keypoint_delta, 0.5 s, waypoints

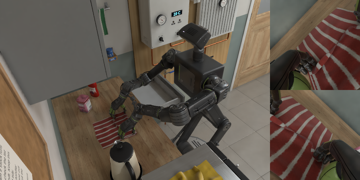R -215 1076 1073, 0 100 -1, -87 0 -50, 71, tips 15 3 123, 21 89 125, 4 88 124, -13 82 122, -28 84 109. L -150 1076 896, 0 100 -1, 96 0 28, 62, tips 15 -10 123, 22 -91 125, 4 -82 124, -13 -82 122, -28 -84 109. Base. Camera 2002, -6 62 78, 100 9 0

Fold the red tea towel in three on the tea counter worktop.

R499504499448500470559501534t501539496i500473497m500480500r500487500l500487500 L500502500453500486550501514t501471497i499527498m500514500r500514500l500513500 B500500500
